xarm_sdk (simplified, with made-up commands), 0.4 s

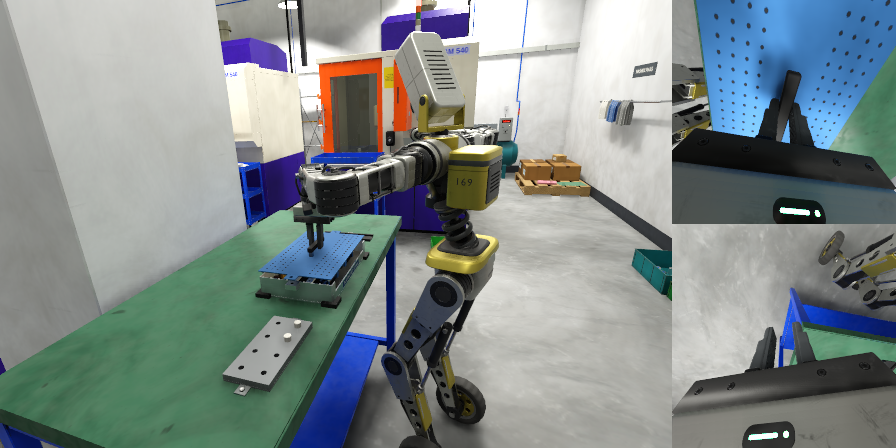R 301 -385 147, 0 0 -100, -68 73 0, 24. L 275 344 99, 0 0 -100, 95 32 0, 16. Base. Camera -376 1051 478, 60 -74 -32, -79 -61 -5
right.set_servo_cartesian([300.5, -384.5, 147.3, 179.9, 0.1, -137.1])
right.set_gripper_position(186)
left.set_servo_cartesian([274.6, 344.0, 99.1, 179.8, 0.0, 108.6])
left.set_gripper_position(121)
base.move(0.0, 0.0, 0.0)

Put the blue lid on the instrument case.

right.set_servo_cartesian([300.2, -384.8, 147.2, 179.9, 0.1, -137.1])
left.set_servo_cartesian([274.1, 343.6, 98.1, 179.9, 0.1, 108.6])
left.set_gripper_position(1)
